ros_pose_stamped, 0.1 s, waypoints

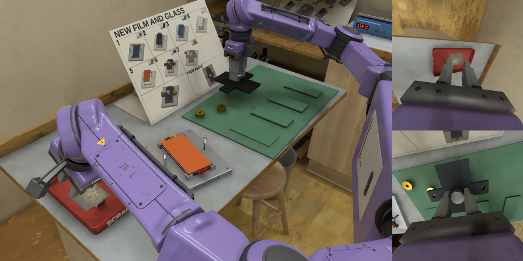R 493 -412 98, 0 0 -100, -36 -93 0, 31. L 672 236 159, 46 -20 -86, 79 -34 50, 26. Base. Camera 287 637 654, 25 -76 -59, -95 -31 0
right_pose: {position: {x: 0.4930, y: -0.4119, z: 0.0980}, orientation: {x: 0.983, y: -0.185, z: 0.000, w: 0.000}}
right_gripper: {position: 0.0314}
left_pose: {position: {x: 0.6716, y: 0.2363, z: 0.1589}, orientation: {x: 0.806, y: 0.531, z: 0.143, w: 0.218}}
left_gripper: {position: 0.0260}
base: {forward: 0.0000, left: 0.0000, turn_left: 0.000}

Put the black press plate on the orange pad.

right_pose: {position: {x: 0.4979, y: -0.3777, z: 0.1158}, orientation: {x: 0.983, y: -0.182, z: 0.000, w: 0.002}}
right_gripper: {position: 0.0225}
left_pose: {position: {x: 0.6723, y: 0.2367, z: 0.1583}, orientation: {x: 0.808, y: 0.530, z: 0.142, w: 0.217}}
base: {forward: 0.0000, left: 0.0000, turn_left: 0.001}
